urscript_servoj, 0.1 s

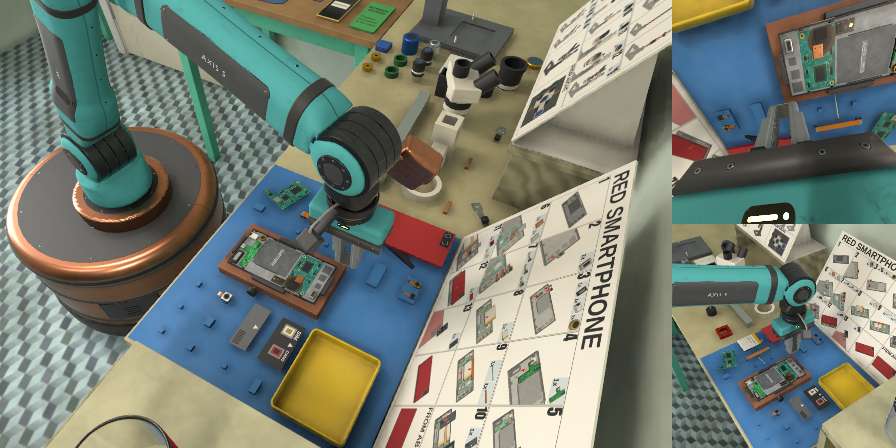R joints 6 19 87 0 74 -99, 832 -81 49, 0 0 -100, -100 -6 0, 15. Camera 1005 -427 639, -30 53 -80, 86 52 2
servoj([0.1041, 0.3264, 1.5255, -0.0036, 1.2882, -1.7363])
rq_move(220)

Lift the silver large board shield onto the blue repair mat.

servoj([0.0673, 0.3900, 1.4563, -0.0012, 1.2902, -1.7006])
rq_move(231)
